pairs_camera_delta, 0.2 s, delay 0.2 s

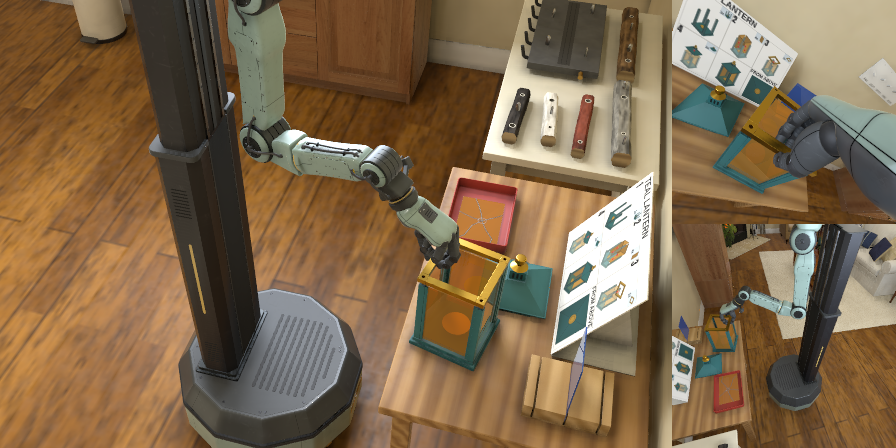R 223 73 1733, 6 72 69, 86 32 -40, 12, tips 19 42 148, 30 73 149, 8 73 149, -13 52 67. Base. Camera 1517, -1 -71 -71

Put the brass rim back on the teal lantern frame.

position x=+0 y=+3 z=+3 rotation rx=-0.4 ry=+0.0 rz=-0.3 grip=-12 thumb thumb_x=+3 thumb_y=+25 thumb_z=-9 index index_x=-2 index_y=-13 index_z=-5 middle middle_x=-1 middle_y=-14 middle_z=-6 ring ring_x=+0 ring_y=+0 ring_z=+0 | base forward=+0 left=+0 turn_left=+0.0
